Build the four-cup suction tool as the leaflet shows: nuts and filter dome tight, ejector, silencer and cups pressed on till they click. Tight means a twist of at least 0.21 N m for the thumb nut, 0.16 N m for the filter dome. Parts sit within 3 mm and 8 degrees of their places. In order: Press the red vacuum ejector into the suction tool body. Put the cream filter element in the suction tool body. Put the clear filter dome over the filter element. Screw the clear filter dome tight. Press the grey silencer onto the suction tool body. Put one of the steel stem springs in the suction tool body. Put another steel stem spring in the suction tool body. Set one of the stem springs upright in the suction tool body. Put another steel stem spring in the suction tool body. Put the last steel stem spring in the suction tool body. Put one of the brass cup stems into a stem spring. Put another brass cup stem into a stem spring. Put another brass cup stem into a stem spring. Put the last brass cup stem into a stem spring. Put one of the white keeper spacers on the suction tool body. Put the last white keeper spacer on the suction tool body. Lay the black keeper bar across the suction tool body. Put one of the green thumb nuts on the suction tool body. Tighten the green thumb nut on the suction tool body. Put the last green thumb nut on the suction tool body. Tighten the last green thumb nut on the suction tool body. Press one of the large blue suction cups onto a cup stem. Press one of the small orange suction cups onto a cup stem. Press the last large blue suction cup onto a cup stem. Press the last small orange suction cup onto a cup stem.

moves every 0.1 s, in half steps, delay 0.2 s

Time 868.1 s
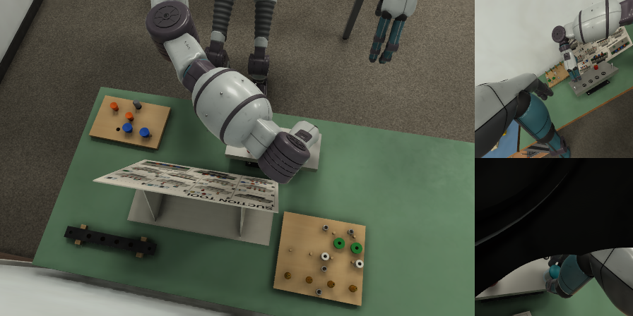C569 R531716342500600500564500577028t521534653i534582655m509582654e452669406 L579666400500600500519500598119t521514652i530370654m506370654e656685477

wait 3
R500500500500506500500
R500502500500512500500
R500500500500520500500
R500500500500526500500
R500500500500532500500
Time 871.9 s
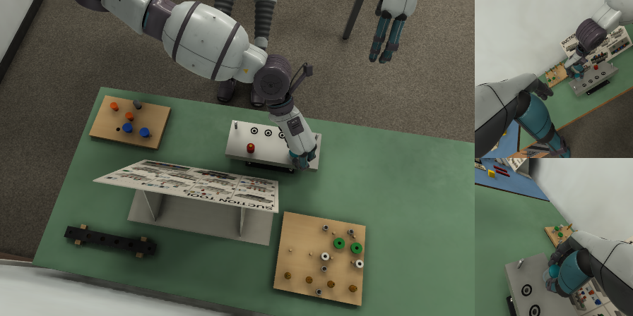C569 R532717342500600500538500408026t522534653i534581655m509581654e420632413 L579666400500600500519500598119t521514652i530370654m506370654e656685477

R500504498498538502500
R500502498500538502500
R500502498500540502500e534504496
R500502498500540502500e527524491
R500504498500538502500e526536487
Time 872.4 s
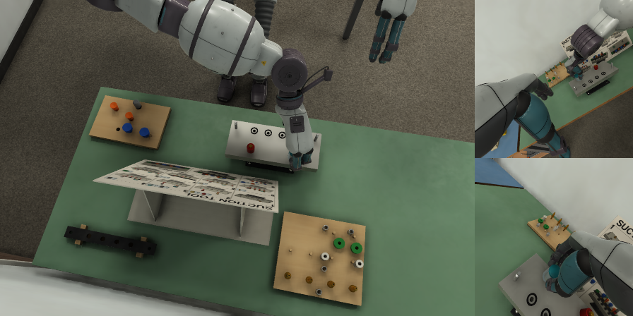C569 R532717342501600500506500400026t522534653i534581655m509581654e427632412 L580666400500600500519500598119t521514652i530370654m506370654e656685477

R500504498500538502500e526544485
R500502498500538502500e526546485
R500504498500540502500e526548487
R500504498500540502500e532546488
R500504498500540502500e532546488
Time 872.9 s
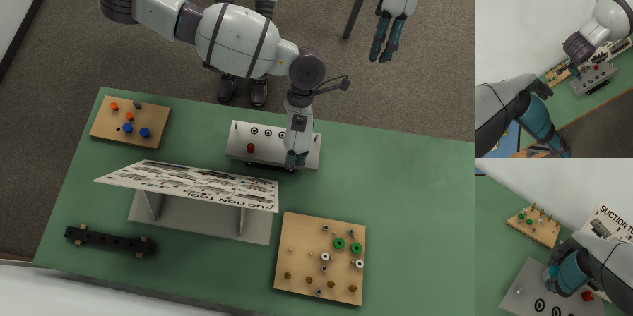C569 R532717342500600500472501404026t522534653i534581655m509581654e433642409 L580666400500600500519500598119t521514652i530370654m506370654e656685477

R500504498500538502500e533550490 Le500500500
R500504500500534502500e531554490
R500502498500528502500
R500502500500520502500
R498502500500514502500
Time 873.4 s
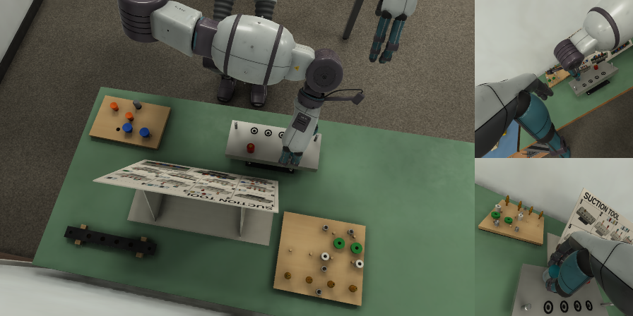C569 R532717342501600500443500418026t522534653i534581655m509581654e440654406 L580667400500600500519500598119t521514652i530370654m506370654e656686476

R498502500500508500500
hold
hold
Rt502513497i499494498m500496498
Rt500504499i500498499m500499499
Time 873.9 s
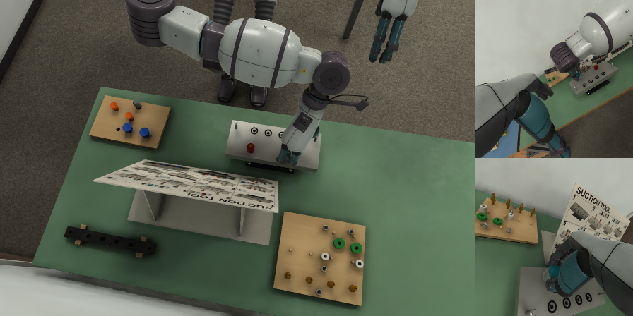C569 R532717342500600500436500423027t522534654i534581655m509581654e442654406 L580666400500600500519500598119t521514652i530370654m506370654e656686476

Rt500499500i500501500m500501500
hold
Rt500499500i500501500m500501500
R500502500i500501500m500501500
Rt500498500i500503500m500503500
Rt500494500i500507500m500507500
Rt499493499
Rt499496500i499504500
Rt500499500
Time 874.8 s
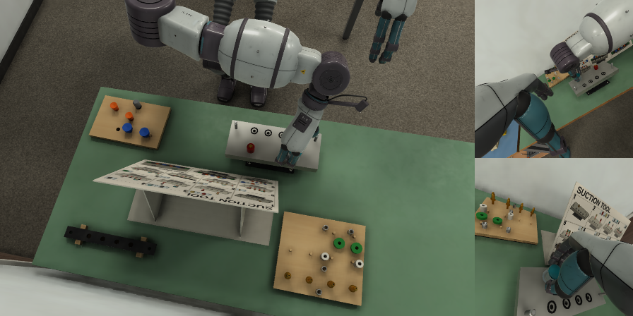C569 R531717342500600500436500423041t522527653i534588655m509588654e442654406 L579666400500600500519500598119t521514652i530370654m506370654e656686476

Rt500501500
hold
R498500498
R498500498500498500500
R498500498500488500500
R498500500500474500500
R498500500500456500500e451514497
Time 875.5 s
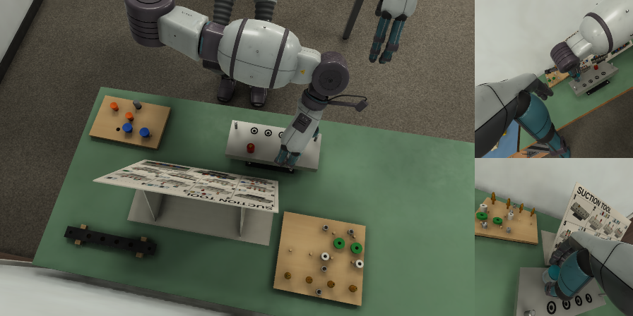C569 R531717342500600500438500421042t521526653i533589655m509589654e441654406 L580666400500600500519500598119t521514652i530370654m506370654e656686476

R498500500500440500500e432530496
R500502500500426498500e418528499
R498504498500416498500e411520502
R498500498500412498500e410518507
R498498500502410498500e414524510
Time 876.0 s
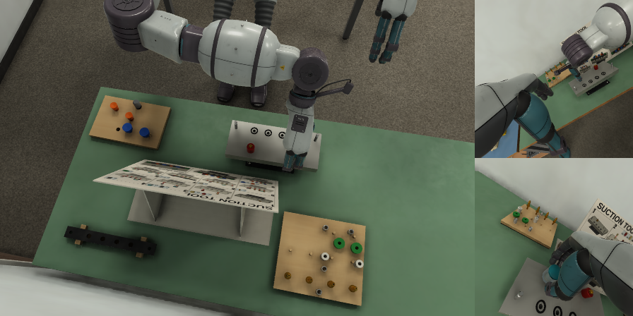C569 R531717342499600500487500401042t521526653i533589655m509589654e425658406 L579667400500600500519500598119t521514652i530370654m506370654e656686476

R500496500502410498500e427528510
R500500500502410498500e439536509
R500502500501414496500e454542507
R500498498501418496500
R498500498501420496500
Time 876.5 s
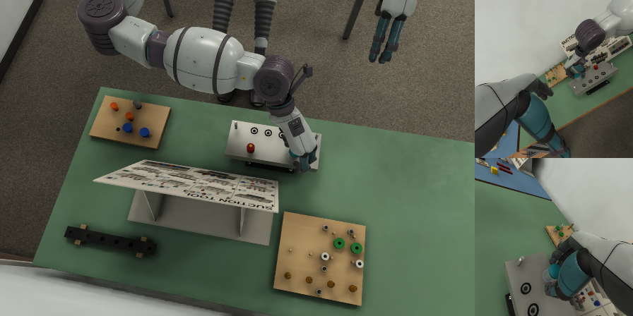C569 R531717342498600500560501420042t521526653i533589655m509589654e410665408 L580666400500600500519500598119t521514652i530370654m506370654e656685476

R500500500502420498500
R500500500502422498500
R502500500502420500500
R502502498502418500500e559534489
R502502500504414499500e577512488
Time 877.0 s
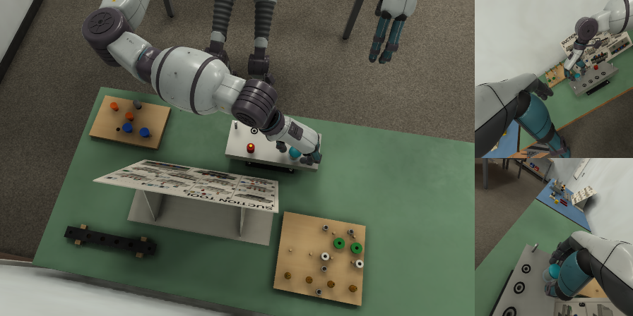C569 R531717342500600499597500476042t521526653i533589655m509589654e412677407 L579666400500600500519500598119t521514652i530370654m506370654e656685476

R502500500502414500500e589492487
R502498502502420500500e592466489
R502500502502430502500e588450494
R502498500502448502500e575454496
R502498500500466502500e557474499
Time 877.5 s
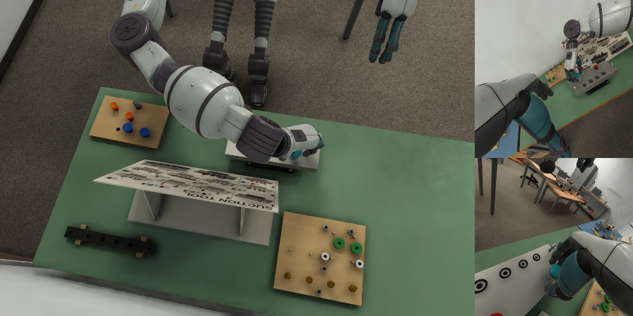C569 R531717342501600500590499544042t521526653i533589655m509589654e431674405 L579667400500600500519500598119t521514652i530370654m506370654e656685476

R500500500500482502500e533490500
hold
hold
hold
Rt500501500i500499500
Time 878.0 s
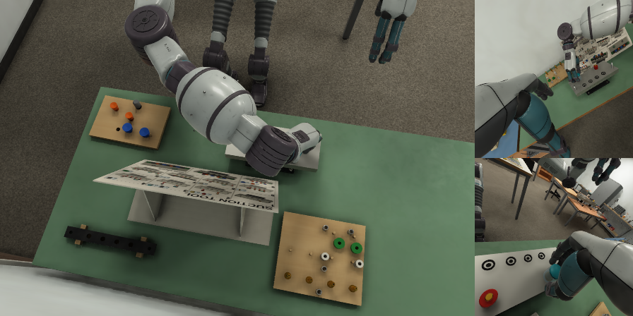C569 R531717342500600500582500558042t521526653i533589655m509589654e438671405 L579666400500600500519500598119t521514652i530370654m506370654e656686476

Rt500504500i500495500m500496500
Rt500505500i500494500
Ri500494500m500496500
Rt500504500i500494500m500496500
Rt500504500i500494500m500496500
Rt500504500i500499500m500496500
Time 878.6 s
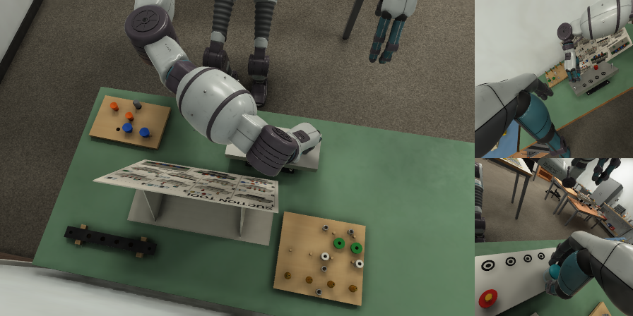C569 R531717342500600500582500558033t522531653i533583655m509585654e438671405 L579666400500600500519500598119t521514652i530370654m506370654e656686476

Rt500499500m500499500
Rt500505499i500496499m500499500
Rt501511497i499492498m500496498
hold
Rt500511497i499492498m500494498
Rt500511498
Ri499492498
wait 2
R498500500500506500500
R498500500500512500500
R498500500500520500500
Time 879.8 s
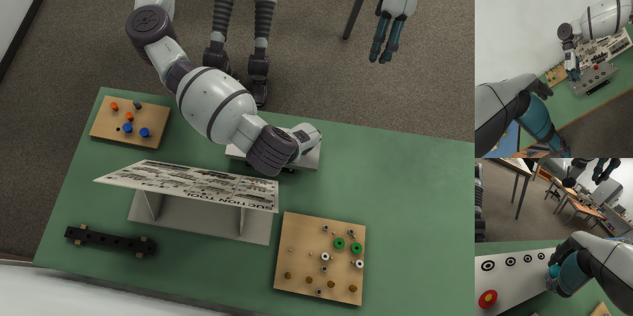C569 R531717342500600500582500557026t522534653i534580655m509582654e438671405 L580666400500600500519500598119t521514652i530370654m506370654e656686476

R498500498500526500500t502513497i499492498m499494498
R500500498500532500500t503515496i499491498m499493498
R500500500500536498500t503516496m499492497e448494504
R500500498500538498500e446488504
R498500498500540498500i498491497
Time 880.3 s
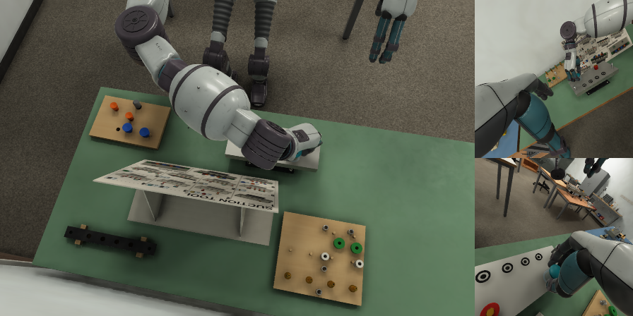C569 R531717342499600500592500539026t521534653i534579655m509582654e428671405 L580666400500600500519500598119t521514652i530370654m506370654e656686476

R498502500500540500500
R498500498500540500500
R498500498500540498500
R500500498500540498500e461474509
R498500498500540498500e467466508
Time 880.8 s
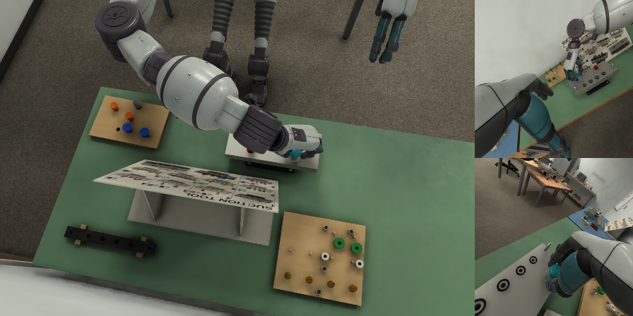C569 R531717342499600500600501506026t522535653i534579655m509582654e417667406 L580666400500600500519500598119t521514652i530370654m506370654e656686476

R500500498500538500500e473462509
R500500498500540500500e477462508
R500500498498540500500e479458510
R500500498498540498500e482452512
R500500498498538498500e492448510
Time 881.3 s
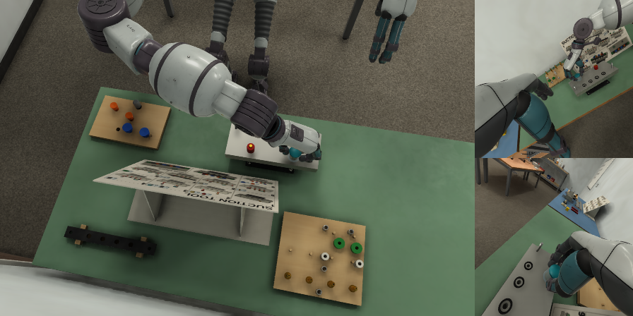C569 R531717342500600501596501472025t522534653i534579655m509581654e411658408 L580667400500600500519500598119t521514652i530370654m506370654e656686476

R498500498500538500500e498444511
R498500498500540500500e504442511
R498500498500540500500e508440513
R498500498498540500500e514444512
R500500498498538500500e521444512
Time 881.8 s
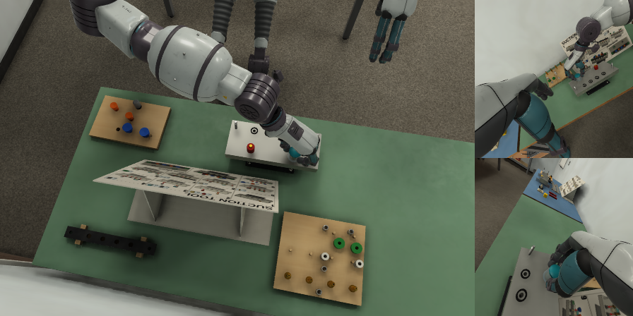C569 R531717342500600501581500442025t522534653i534579655m509581654e411644411 L580666400500600500519500598119t521514652i530370654m506370654e656685476

R500500498498538500500
R500502498500540500500
R498502498500540500500e523476504
R498500498500540502500e518494499
R500500498498538502500e520500496
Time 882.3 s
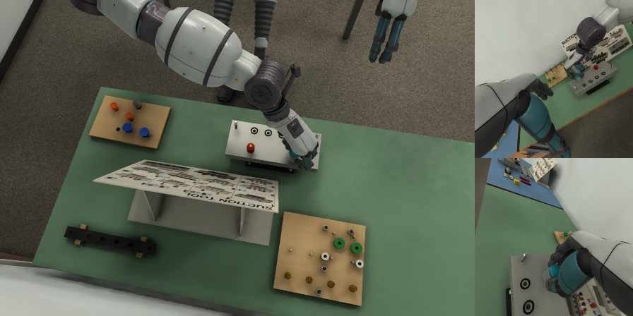C569 R532717342501600500557500418025t522534653i534579655m509581654e416633413 L580666400500600500519500598119t521514652i530370654m506370654e656685476

R500502498498538502500e522502496
R500500498498538500500e519512492
R500502498500540500500
R500502498500540500500
R500502498500540502500
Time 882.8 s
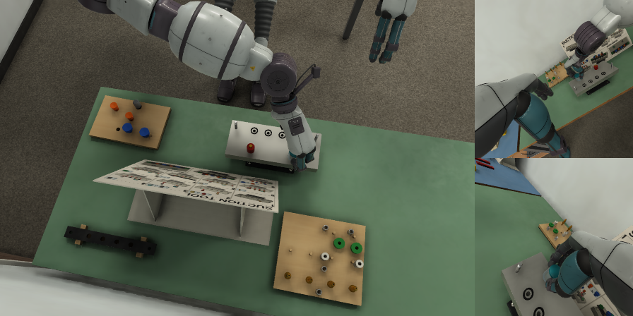C569 R532717342500600500527500404025t522534653i534579655m509581654e421635412 L580666400500600500519500598119t521514652i530370654m506370654e656685476

R500502498500538502500e534504496
R500502498500538502500e529522491
R500502498500538502500e526536487
R500502498500540502500e528544485
R500502500498540502500e528546485
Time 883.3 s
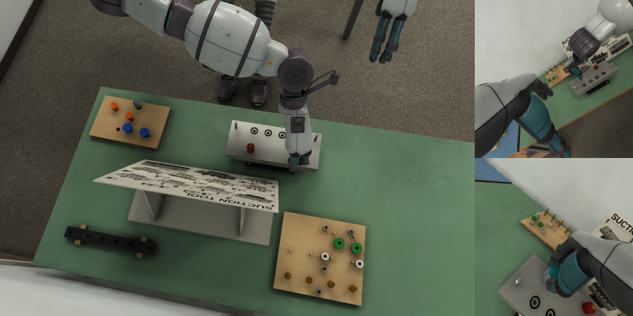C569 R532717342501600500493500400025t522534653i534579655m509581654e428638410 L580667400500600500519500598119t521514652i530370654m506370654e656686476

R500502498498538502500e530546486
R500502498500538502500e532546488
R500502500500538502500m500494498e535548489
R500502498500540502500e537546491
R500502500500540502500e537548493
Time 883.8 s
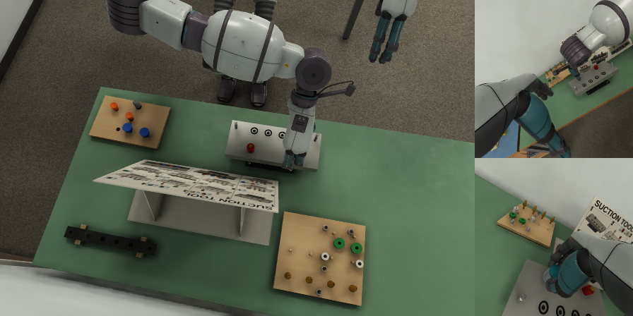C569 R532717342501600500460500408025t522534653i534578654m509581654e435649407 L580667400500600500519500598119t521514652i530370654m506370654e656686476

R498502500500540502500
R500504500500538502500
R500504500500538502500
R500502500500534500500
R500502500500528500500e533490504
